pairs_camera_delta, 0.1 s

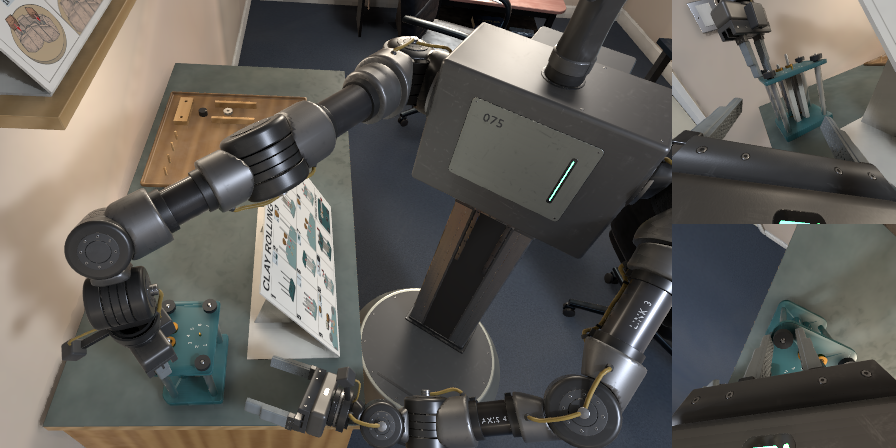R -297 229 761, -7 64 77, -67 -60 44, 32. L -122 277 801, -95 -27 14, 22 -31 92, 110. Base. Camera 920, 7 -64 -77

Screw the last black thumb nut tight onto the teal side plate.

R: position x=-1 y=+1 z=-2 rotation rx=+1.9 ry=-17.5 rz=-21.1 | L: position x=-1 y=-1 z=-2 rotation rx=+0.0 ry=-0.1 rz=+0.1 | base forward=+0 left=+0 turn_left=+0.0
